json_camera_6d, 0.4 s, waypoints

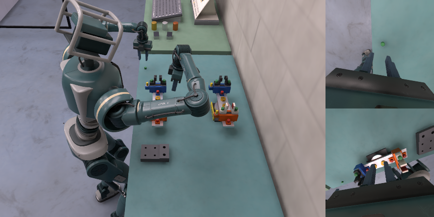R 58 -109 1371, -15 68 72, -19 69 -70, 24. L -124 -321 1760, -2 72 70, 98 15 -13, 34. Base. Camera 1110, 2 -71 -70
{"right": {"position": [0.058, -0.109, 1.371], "rotation": [0.972, 0.234, -0.026, -0.185, 0.691, -0.699], "gripper": 0.024}, "left": {"position": [-0.124, -0.321, 1.760], "rotation": [0.195, -0.683, 0.704, 0.981, 0.150, -0.126], "gripper": 0.034}, "base": [0.000, 0.000, 0.000]}

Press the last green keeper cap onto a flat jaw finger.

{"right": {"position": [0.103, -0.010, 1.271], "rotation": [0.934, 0.298, -0.198, -0.351, 0.653, -0.671], "gripper": 0.024}, "left": {"position": [-0.111, -0.292, 1.803], "rotation": [0.372, -0.649, 0.663, 0.928, 0.271, -0.256], "gripper": 0.034}, "base": [0.000, 0.000, 0.000]}
